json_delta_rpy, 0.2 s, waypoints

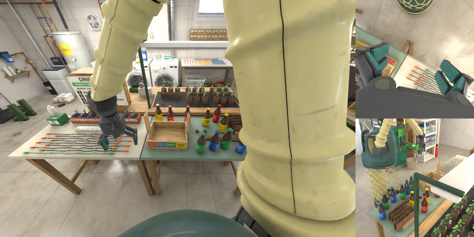R 557 36 1088, 0 1 -100, 20 98 1, 112. Base. Camera 127 -38 1516, 70 -34 -62, -44 -90 0

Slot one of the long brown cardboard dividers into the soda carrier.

{"arm": {"position": {"x": 2.9, "y": -53.9, "z": -5.2}, "rotation": {"roll": -0.4, "pitch": 0.2, "yaw": -6.0}}}
